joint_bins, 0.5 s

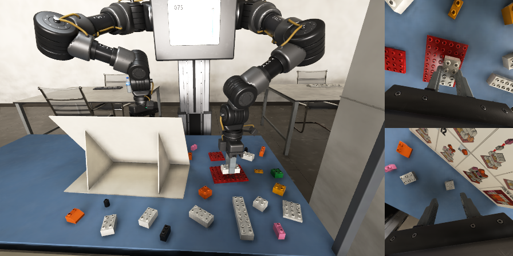R joints 76 27 -124 135 -68 -37 -30, 276 -218 132, 0 0 -100, 70 -71 -1, 52. L joints 71 12 -118 88 -57 -17 80, 441 114 45, 0 0 -100, 100 8 0, 30. Torso joints 906. Base. Camera 996 -26 436, -92 1 -38, 2 100 -2

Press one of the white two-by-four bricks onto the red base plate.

128 128 128 128 128 128 128 121 123 125 127 118 131 130 122 1 128 128 128 128
